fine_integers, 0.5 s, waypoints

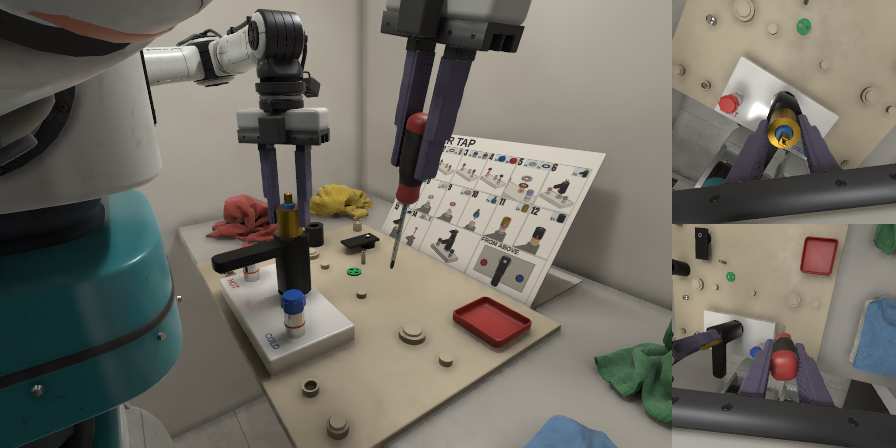R 395 -111 303, 0 21 -98, 0 -98 -21, 29. L 333 99 187, 0 0 -100, 64 -76 0, 41. Base. Camera 117 -397 382, 49 79 -36, 85 -53 -2
39539,-11142,30305,-29282,-31,41,2861,33252,9881,18731,29498,10774,-51,4063,0,0,0

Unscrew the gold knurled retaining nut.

39518,-11145,30344,-29278,-33,33,32,33253,9880,18731,29507,10754,-49,6177,-17,4,2
